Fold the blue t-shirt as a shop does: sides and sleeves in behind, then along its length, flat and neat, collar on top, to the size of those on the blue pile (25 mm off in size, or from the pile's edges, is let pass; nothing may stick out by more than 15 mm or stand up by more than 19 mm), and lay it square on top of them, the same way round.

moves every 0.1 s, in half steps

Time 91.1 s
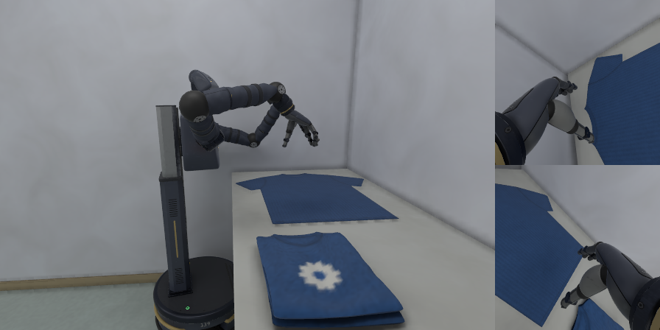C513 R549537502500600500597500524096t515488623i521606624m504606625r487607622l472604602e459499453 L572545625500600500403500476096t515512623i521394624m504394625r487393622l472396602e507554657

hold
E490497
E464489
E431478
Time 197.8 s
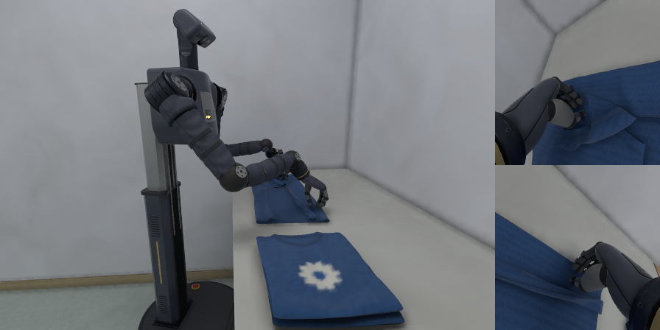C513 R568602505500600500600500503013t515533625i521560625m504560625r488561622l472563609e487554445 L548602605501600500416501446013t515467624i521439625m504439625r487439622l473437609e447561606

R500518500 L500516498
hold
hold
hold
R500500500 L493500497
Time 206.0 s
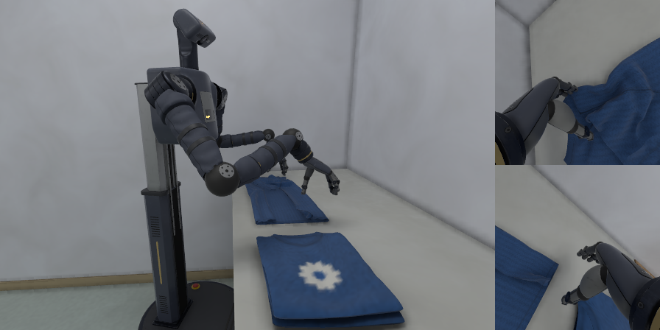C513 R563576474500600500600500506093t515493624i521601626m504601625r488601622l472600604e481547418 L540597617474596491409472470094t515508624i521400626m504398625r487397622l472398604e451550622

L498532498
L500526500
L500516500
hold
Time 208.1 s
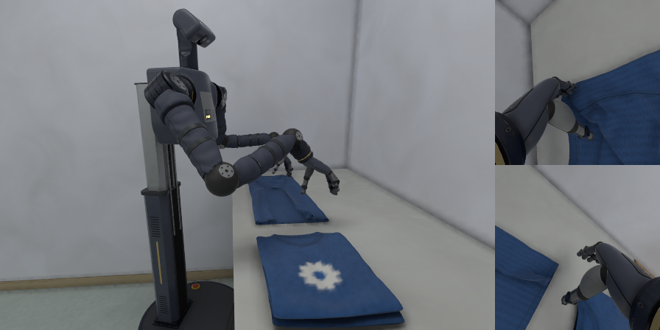C513 R563576474500600500600500506093t515493624i521601626m504601625r488601622l472600604e481547418 L549602628474596492409473470096t515508624i521394624m504397625r487397622l472398604e459550623

Li501494496m500499500
Li500494496
L501500504i500495496
L499500506i500495497
L500502508
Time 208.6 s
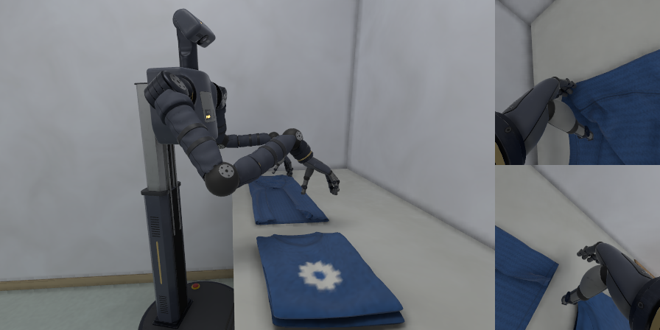C513 R563576474500600500600500506093t515493624i521601626m504601625r488601622l472600604e481547418 L549601628474596492409473470096t515508624i521389621m504397625r487397622l472398604e459550623

L500502510i501500500m500500501
Li500503502
Li500505502
Li499506503
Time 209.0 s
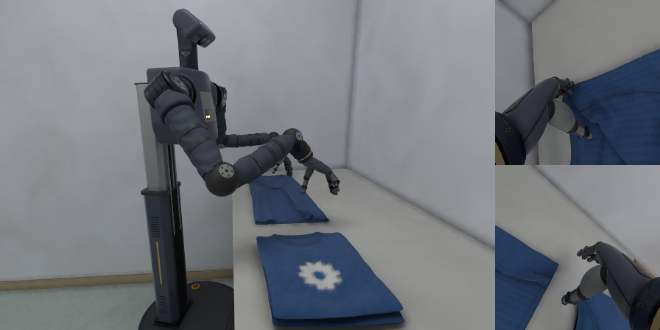C513 R563576474500600500600500506093t515493624i521601626m504601625r488601622l472600604e481547418 L549601629474596492409473470096t515508624i522391622m504398626r487397622l472398604e459549624

Li500506502
Li500505502
L498496500i500504502
L498476500i500503501m499499499
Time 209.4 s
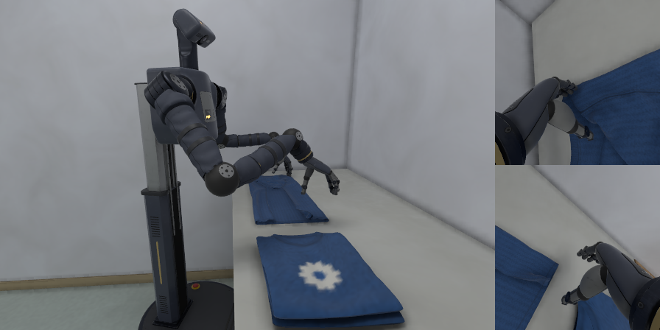C513 R563576474500600500600500506093t515493624i521601626m504601625r488601622l472600604e481547418 L549601629474596492409473470096t515508624i521397625m504398626r487397622l472398604e459549624

L500458500
L500450500500504498500i500501500m500500499
L501448494499510496500i500499500
L503446485501518494500
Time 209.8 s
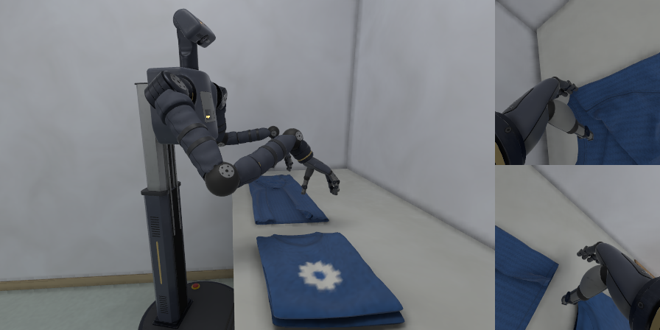C513 R563576475500600500600500506093t515493624i521601626m504601625r488601622l472600604e481547418 L549591629476597492407474473095t515508624i521399625m504398625r487397622l472398604e459547626

L507448474500522490500
L511450461500524490500m500500501
L515452450502526489500
L520458437502526489500
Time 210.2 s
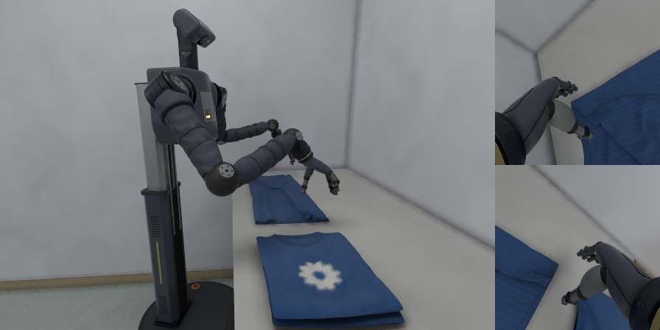C513 R563576475500600500600500506093t515493624i521601626m504601625r488601622l472600604e481547418 L552580622482598497402482490096t515508624i521398626m504397625r487397622l472398604e459545628

L522466428500524490500
L522474426500522490500
L521482431500518490500
L520488437500516492500
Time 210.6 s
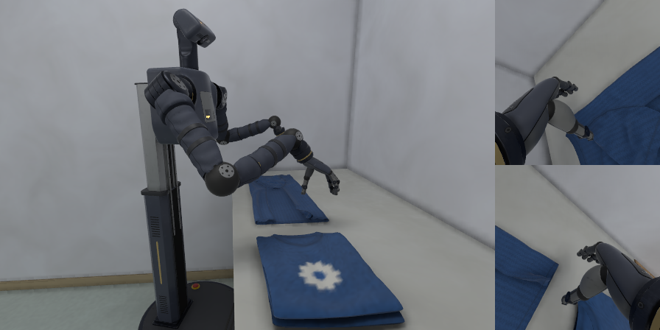C513 R563576474500600500600500506093t515493624i521601626m504601625r488601622l472600604e481547418 L557575606489599501401489506095t515508624i521398626m504397626r487397622l472398604e463545628

L515494450499512496500
L507496474500506498500
hold
L500500500
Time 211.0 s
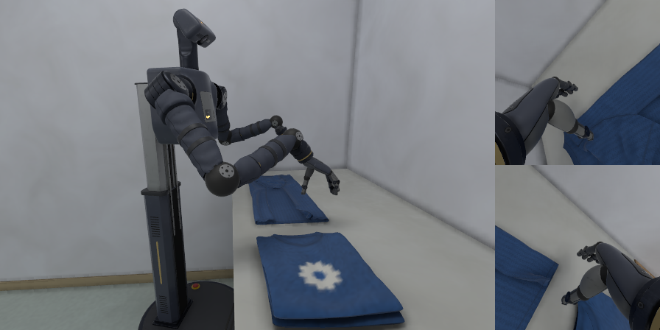C513 R563576474500600500600500506093t515493624i521601626m504601625r488601622l472600604e481547418 L559574600491600501401491512095t515508624i521398626m504397626r487397622l472398604e466546627

hold
R496500501500498500500t500508501i500494500m500492501r500493500l500499501 L501500494498502500500t500493500i500506500m500506500r500506500l500505503
R487500498500494500500t500513501i500489500m500487501r500488500l500494503 L504500481500506498500t500488500i500512500m500511500r500511500l500509504
R479500498500490500500t500512500i500490499m500488500r500488500l500493503 L508500468500510498500t500489500m500511500r500511500l500509504
